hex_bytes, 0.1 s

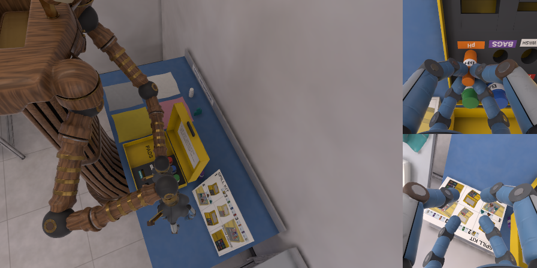R 23 1102 201, 18 97 -19, 4 18 98, 52, tips 0 -36 179, 35 0 178, 0 36 179, -36 0 179. L -70 1460 484, 1 100 0, -93 1 36, 13, tips 0 13 177, 16 -1 178, 0 -19 179, -17 -1 178. Base. Camera 2392, 10 86 49, 99 -11 0

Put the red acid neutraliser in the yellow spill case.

800800800800800800BC58008008008008008008008008008008008008077FA833800800800FFF800800800800800800800800800800800800800800800
